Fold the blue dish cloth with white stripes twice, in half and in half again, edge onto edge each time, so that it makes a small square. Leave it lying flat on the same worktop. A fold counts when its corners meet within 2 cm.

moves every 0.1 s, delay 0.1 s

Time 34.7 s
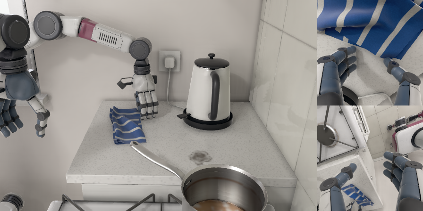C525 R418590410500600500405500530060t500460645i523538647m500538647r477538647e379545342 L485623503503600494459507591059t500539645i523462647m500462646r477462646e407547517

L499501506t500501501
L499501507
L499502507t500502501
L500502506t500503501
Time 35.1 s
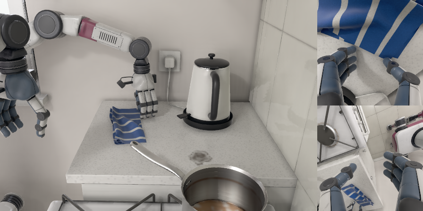C525 R418590410500600500405500530060t500460645i523538647m500538647r477538647e379545342 L485623505503600493459507591058t500538644i523462647m500462646r477462646e407546518

L500502505
hold
Lt500503500
hold
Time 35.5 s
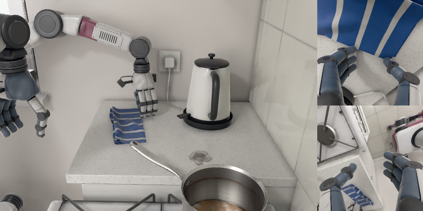C525 R418590410500600500405500530060t500460645i523538647m500538647r477538647e379545342 L485623507503600494459507591059t500539645i523462647m500462646r477462646e406546519

Lt500504500
hold
L499501501t500503501
L497501502
L496502503
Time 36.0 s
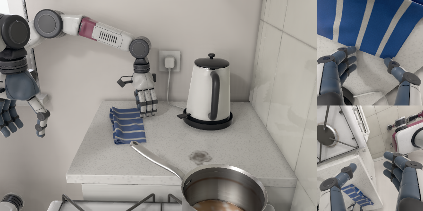C525 R418590410500600500405500530060t500460645i523538647m500538647r477538647e379545342 L485623507503600494459507591060t500540645i523462647m500462646r477462646e406546519

L496502503
hold
hold
Lt500501500
hold
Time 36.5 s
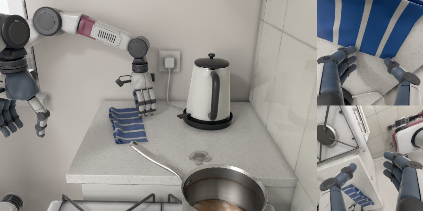C525 R418590410500600500405500530060t500460645i523538647m500538647r477538647e379545342 L483623508503600494459507591060t500540645i523462647m500462646r477462646e405544520

R500499500 L500501500
R499493500500500499500e488481503 L500494500499500499500e497496502
R498486501e476461508 L499485500e493493504
R497482501e473454512 L498480500t500499500e494494502
R499490500e479463513 L499491500e499502499
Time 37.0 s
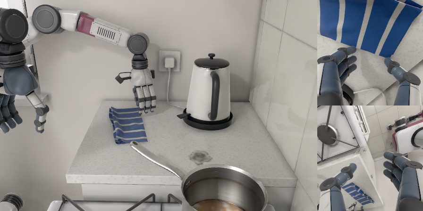C525 R417585410501600500405501530060t500460645i523538647m500538647r477538647e374537344 L483618508504600493459508591061t500541645i523462647m500462646r477462646e404543521

R504502499500500501500e489478510 L502507499e503507500
Re496492505 L504509500500500501500e502506499
Le500501500
hold
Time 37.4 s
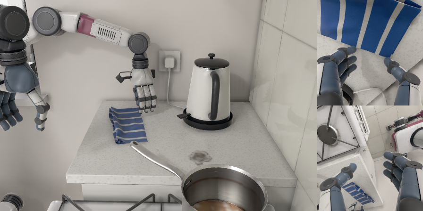C525 R418585410500600500405500530060t500460645i523538647m500538647r477538647e368526348 L484619508503600493459508591060t500540645i523462647m500462646r477462646e404544521

hold
L497501488501503501500t500506500i500494500m500494500r500494500
L493500476502507501500t500514500i500485500m500485500r500486500
L489498468503510501500t500522500i500478500m500478500r500479500
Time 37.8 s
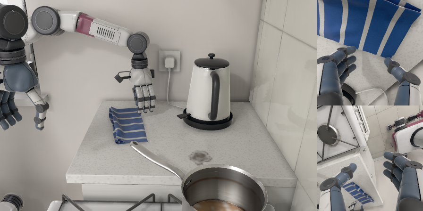C525 R418585410500600500405500530060t500460645i523538647m500538647r477538647e368526348 L483618505502600493462507592066t500543645i523459647m500459647r477459647e404544520

L488498467503512501500t500527500i500477500m500474500r500475500
L490501470502511501500t500524499i500482500m500481500r500481500
R501501500 L492501473502509500500t500517499m500490500r500490500
L493501478502507500500t500508499i500491499m500493499r500493499
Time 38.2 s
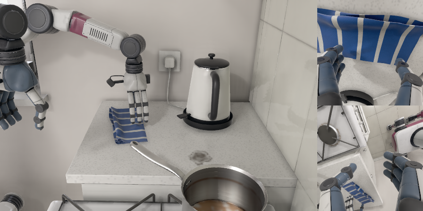C525 R418585410500600500405500530060t500460645i523538647m500538647r477538647e368526348 L478618492501600497477503597122t500571646i523433647m500431647r477432647e403541512

L494503483501505501500r500495500
L496506490501503501500m500497500
L499507496
L500506498500501500500
